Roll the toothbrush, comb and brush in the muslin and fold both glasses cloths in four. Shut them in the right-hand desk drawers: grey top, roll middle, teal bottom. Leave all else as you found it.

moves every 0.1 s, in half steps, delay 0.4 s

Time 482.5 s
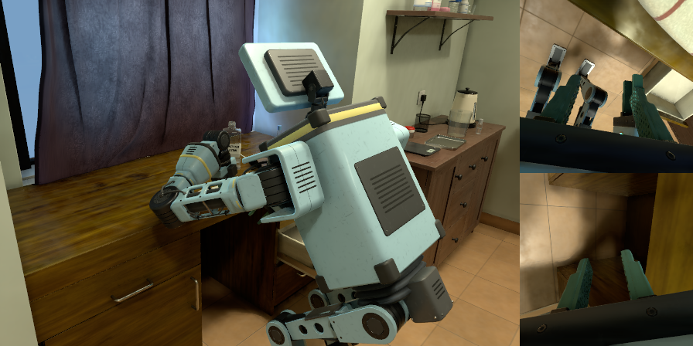C521 R502681598447582524426442535036e592679605 L480652585522597507540484590060e442630515

L478490498501536508500e486454497
L478490498501536510500e488454499
L478490500501536510500e490454499
L478492500501536508500e492458499
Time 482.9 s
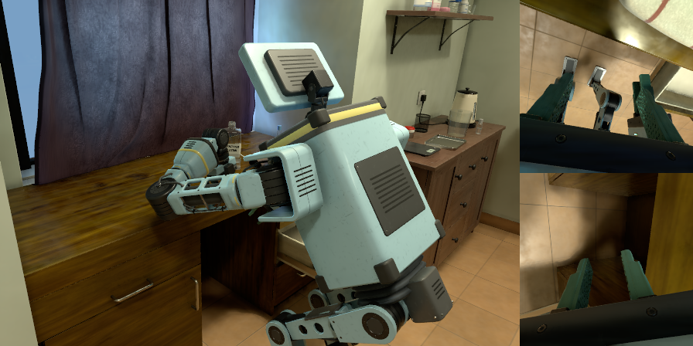C521 R502681598447582524426442535036e592679605 L476650584518598503561486578076e438621515

L478492500501534508500e494470497
L478492500501534510500
L478490500501536510500
L478492500501536510500e496476498
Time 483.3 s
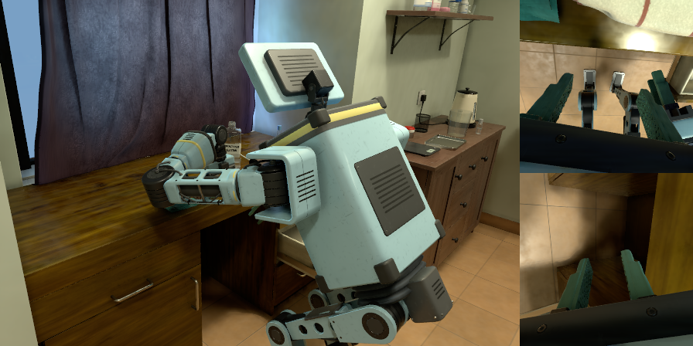C521 R502681598447582524426442535036e592679605 L471648584510599500582491556076e436612514

L478492500503536510500e495466493
L478490500501536508500e495472492
L482492504502536504500
L483498511500536502500
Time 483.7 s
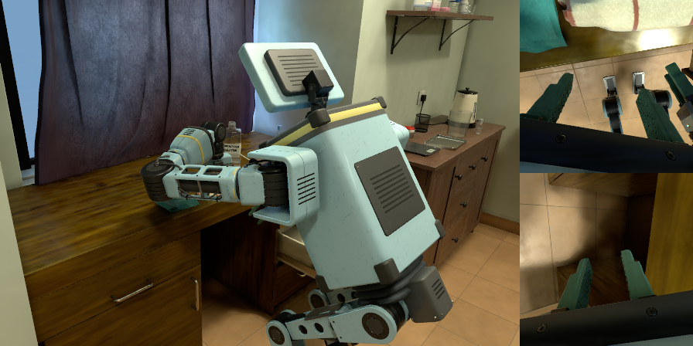C521 R502681598447582524426442535036e592679605 L467647584504600499594496535076e435608514

L485500515500536500500
L485500515500536500500
L485500515500536500500
L484500517500536500500
